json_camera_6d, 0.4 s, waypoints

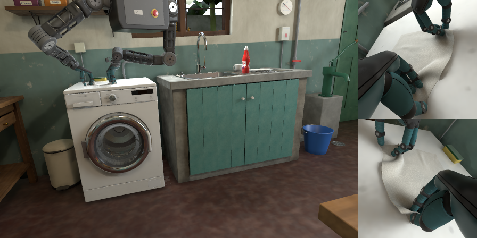R -482 -264 1580, 6 96 27, -68 -16 71, 0, tips 16 41 123, 21 55 125, 4 55 125, -13 51 122. L -660 -255 1583, 7 95 29, -73 25 -64, 25, tips 15 -27 124, 22 -69 125, 4 -67 125, -13 -70 122. Base. Camera 1023, -5 -96 -28
{"right": {"position": [-0.482, -0.264, 1.580], "rotation": [-0.728, 0.226, -0.647, -0.683, -0.161, 0.712], "gripper": 0.000, "thumb": [0.016, 0.041, 0.123], "index": [0.021, 0.055, 0.125], "middle": [0.004, 0.055, 0.125], "ring": [-0.013, 0.051, 0.122]}, "left": {"position": [-0.660, -0.255, 1.583], "rotation": [0.685, 0.165, -0.710, -0.725, 0.250, -0.641], "gripper": 0.025, "thumb": [0.015, -0.027, 0.124], "index": [0.022, -0.069, 0.125], "middle": [0.004, -0.067, 0.125], "ring": [-0.013, -0.070, 0.122]}, "base": [0.000, 0.000, 0.000]}

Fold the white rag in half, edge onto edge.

{"right": {"position": [-0.481, -0.262, 1.580], "rotation": [-0.728, 0.229, -0.647, -0.683, -0.157, 0.713], "gripper": 0.000, "thumb": [0.016, 0.046, 0.122], "index": [0.021, 0.051, 0.123], "middle": [0.004, 0.053, 0.124], "ring": [-0.013, 0.051, 0.122]}, "left": {"position": [-0.661, -0.252, 1.584], "rotation": [0.685, 0.168, -0.709, -0.726, 0.231, -0.647], "gripper": 0.039, "thumb": [0.015, -0.022, 0.123], "index": [0.021, -0.074, 0.125], "middle": [0.004, -0.072, 0.125], "ring": [-0.013, -0.069, 0.122]}, "base": [0.000, 0.000, 0.000]}
